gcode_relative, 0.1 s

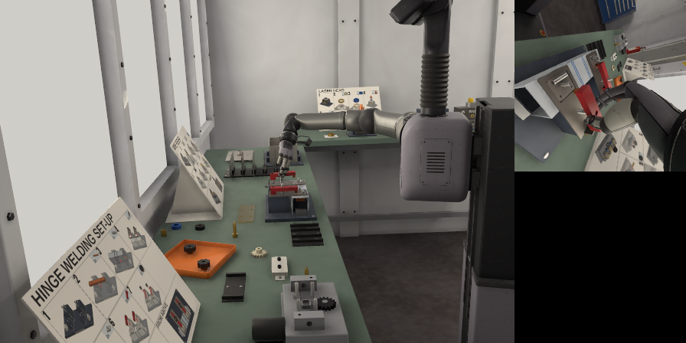R 537 -330 964, 35 12 -93, -28 96 2, 16, tips 13 24 104, 20 52 105, 6 53 105, -8 36 47. Base. Camera 135 1276 1403, 28 -93 -25, -96 -28 -5

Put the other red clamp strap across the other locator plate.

G91 G1 X0.0 Y0.0 Z0.0 A0.0 B0.0 C0.0 S1.3
